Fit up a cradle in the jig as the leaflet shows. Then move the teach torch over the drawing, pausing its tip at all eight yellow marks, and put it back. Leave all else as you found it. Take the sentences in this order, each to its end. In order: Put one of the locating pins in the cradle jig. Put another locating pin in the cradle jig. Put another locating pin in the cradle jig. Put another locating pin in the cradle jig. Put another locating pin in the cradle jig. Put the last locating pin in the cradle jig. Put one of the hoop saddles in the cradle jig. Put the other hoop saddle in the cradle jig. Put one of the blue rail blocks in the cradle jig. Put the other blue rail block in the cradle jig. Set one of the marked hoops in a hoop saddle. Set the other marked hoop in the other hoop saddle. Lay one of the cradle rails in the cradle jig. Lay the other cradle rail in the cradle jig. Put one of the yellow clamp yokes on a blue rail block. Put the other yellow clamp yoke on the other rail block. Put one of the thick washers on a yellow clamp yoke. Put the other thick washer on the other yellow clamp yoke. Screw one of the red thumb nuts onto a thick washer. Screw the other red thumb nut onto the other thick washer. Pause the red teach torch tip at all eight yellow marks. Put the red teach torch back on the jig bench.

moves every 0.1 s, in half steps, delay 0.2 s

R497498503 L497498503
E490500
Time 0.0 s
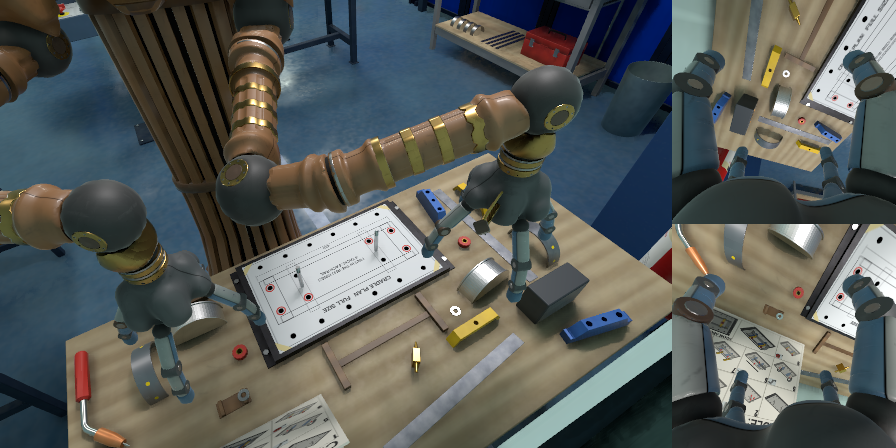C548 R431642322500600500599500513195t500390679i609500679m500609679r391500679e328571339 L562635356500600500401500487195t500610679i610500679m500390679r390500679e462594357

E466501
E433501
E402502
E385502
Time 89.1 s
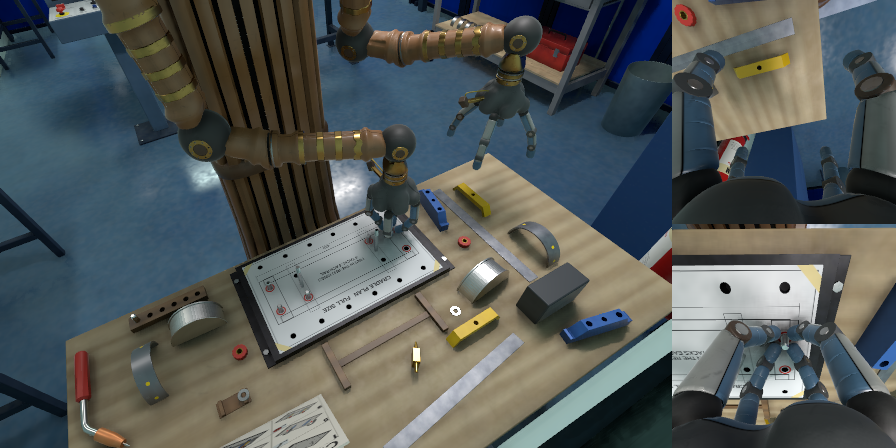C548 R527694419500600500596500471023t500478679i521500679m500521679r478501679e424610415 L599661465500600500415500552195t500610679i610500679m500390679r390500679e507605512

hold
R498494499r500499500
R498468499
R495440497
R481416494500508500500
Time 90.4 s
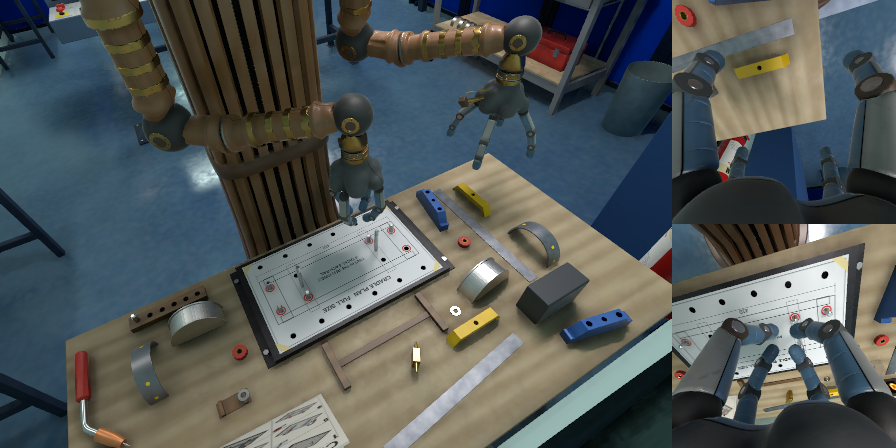C548 R497669408501600500583499445028t500476679i525500679m500524679r476500679e392609431 L599660465500600500415500552195t500610679i610500679m500390679r390500679e507605512

R383504452498536504500
R384504453499536502500
R383504455499536502500
R382504457499536502500
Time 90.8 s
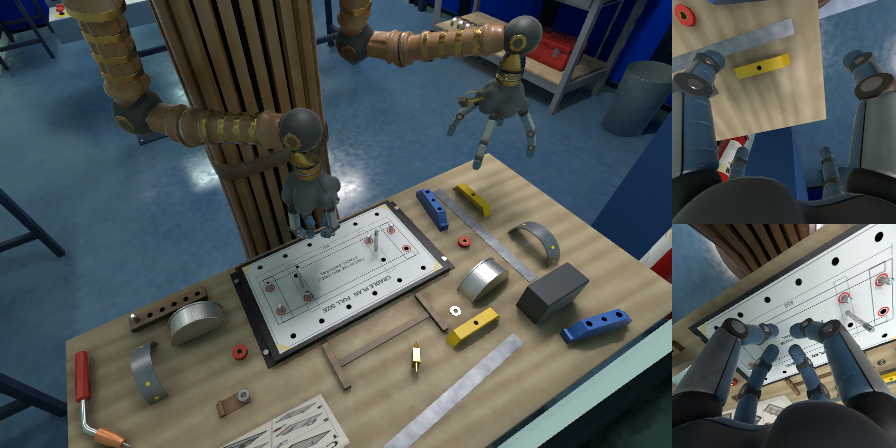C548 R472670398501600500566500425028t500476679i525500679m500524679r476500679e376604443 L599661465500600500415500552195t500610679i610500679m500390679r390500679e507605512

R382504457499536502500
R383506455497536501500e463466551
R384506458497536501500
R385506456499534502500
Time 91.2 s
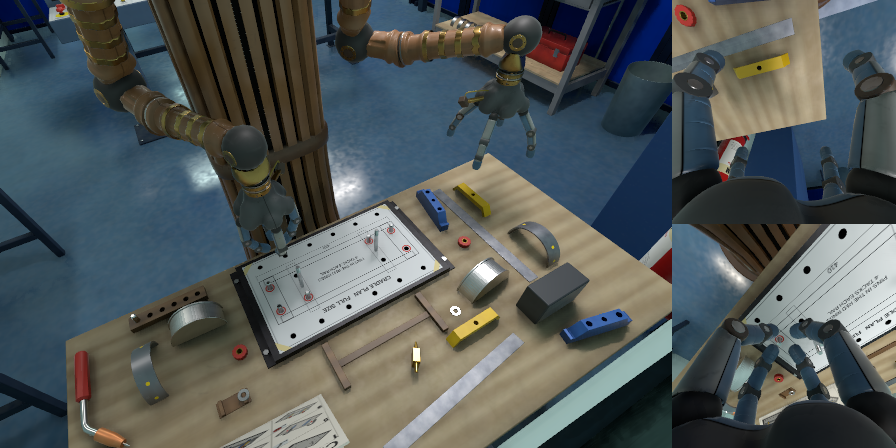C548 R446671388501600500543500410028t500476679i525500679m500524679r476500679e366596456 L599660465500600500415500552195t500610679i610500679m500390679r390500679e507605512

R384506453499534502500
R384506453499534502500
R386504454499534502500
R386502459499532502500e508494515
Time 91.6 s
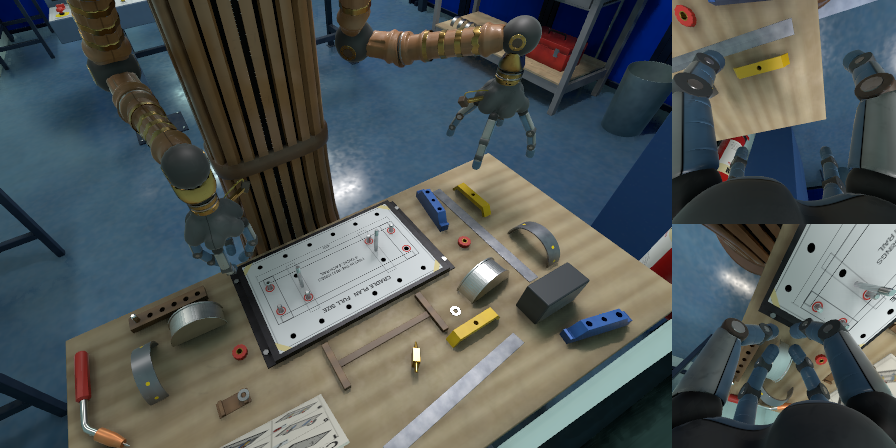C548 R424672379501600500520500402028t500476679i525500679m500524679r476500679e364592464 L599660465500600500415500552195t500610679i610500679m500390679r390500679e507605512

R389500461499530502500e507498508
R388502460499528502500e513506498
R385506456499528502500e516514488
R388508455499524502500
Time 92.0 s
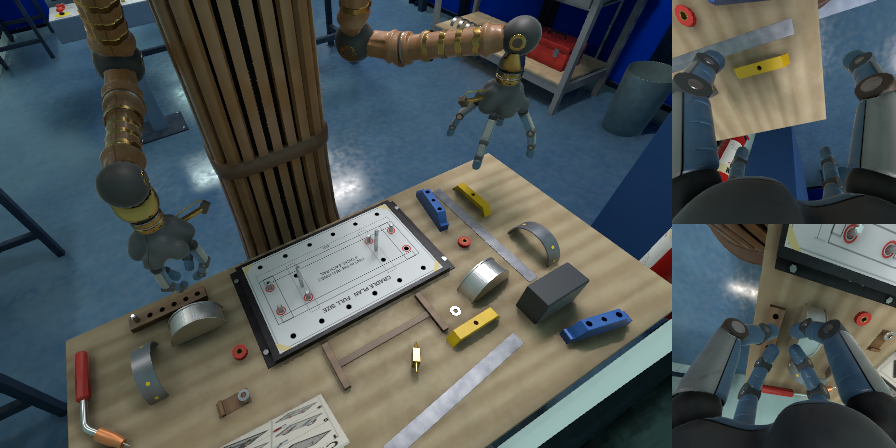C548 R396673368500600500493500400028t500476679i525500679m500524679r476500679e367592467 L599660465500600500415500552195t500610679i610500679m500390679r390500679e507605512

R394508456499520502500
R414506462499516502500
R436502475498512504500
R465500488
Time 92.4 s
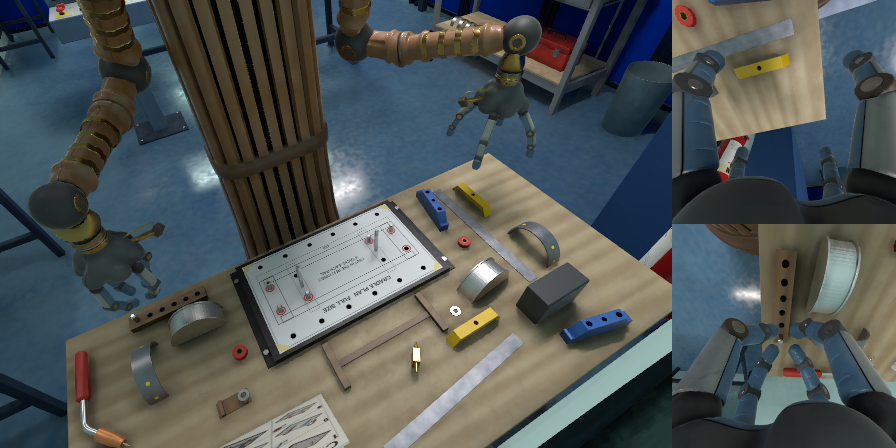C548 R372674359501600500475500403028t500476679i525500679m500524679r476500679e371596461 L599660465500600500415500552195t500610679i610500679m500390679r390500679e507605512

hold
hold
hold
R500500500500500500500
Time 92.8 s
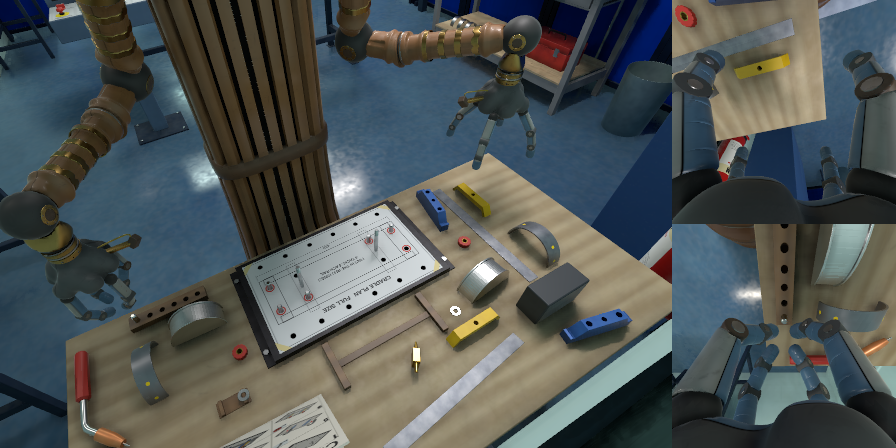C548 R365675356500600500471500404028t500476679i525500679m500524679r476500679e371597460 L599660465500600500415500552195t500610679i610500679m500390679r390500679e507605512

hold
R501508498
R503524499
R504540502
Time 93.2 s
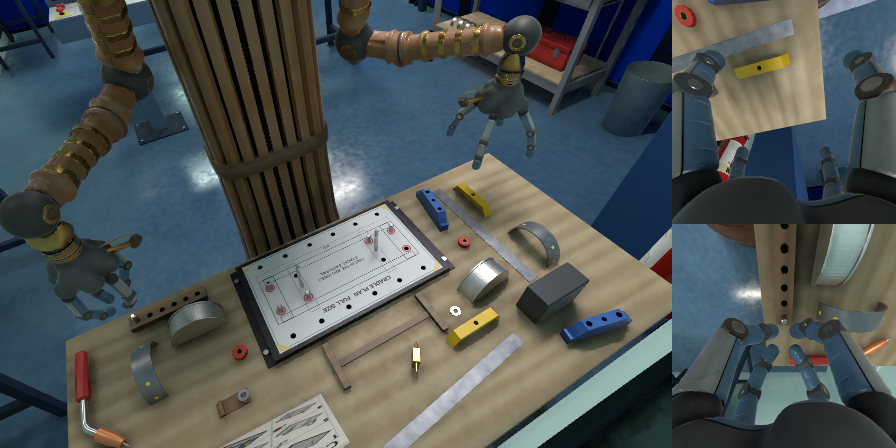C548 R365675356500600499471499404028t500476679i525500679m500524679r476500679e371597460 L599660465500600500415500552195t500610679i610500679m500390679r390500679e507605512

R502550501
R502552501
R501548503e498502495
R499540502e497500494
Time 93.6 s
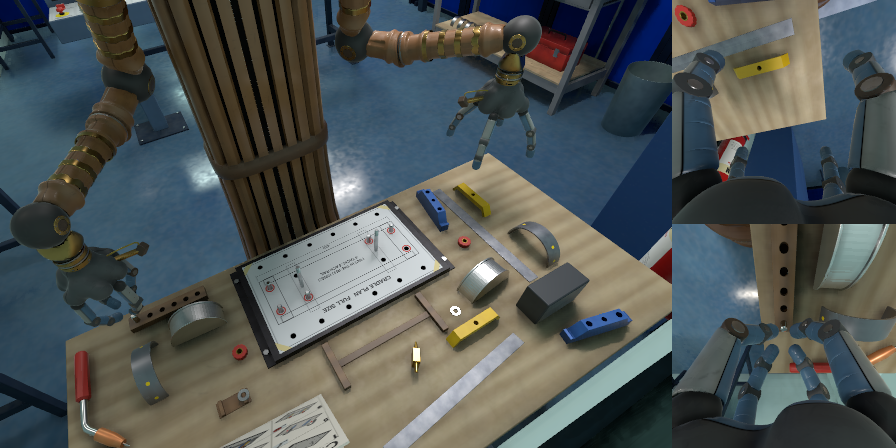C548 R366684356500600500471500404028t500476679i525500679m500524679r476500679e373598458 L599660465500600500415500552195t500610679i610500679m500390679r390500679e507605512

R499534502
R499522502
R499508502
hold
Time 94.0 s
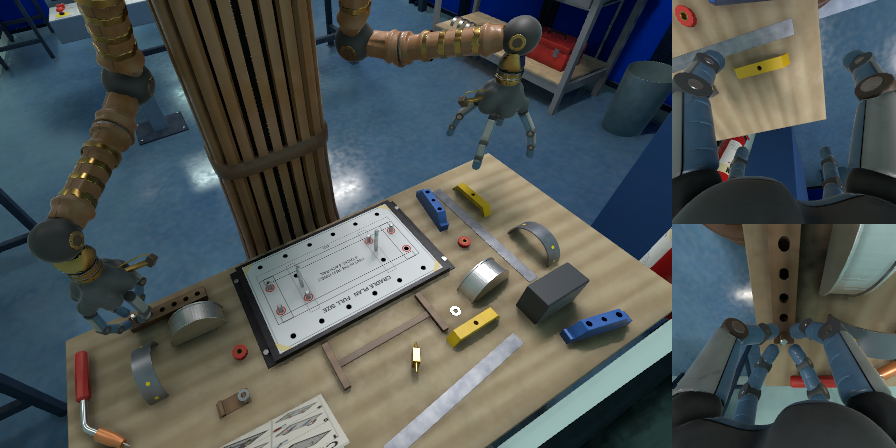C548 R366693356500600500472500404028t500476679i525500679m500524679r476500679e372598457 L599660465500600500415500552195t500610679i610500679m500390679r390500679e507605512

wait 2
R500500500
R502500501
hold
R500500500
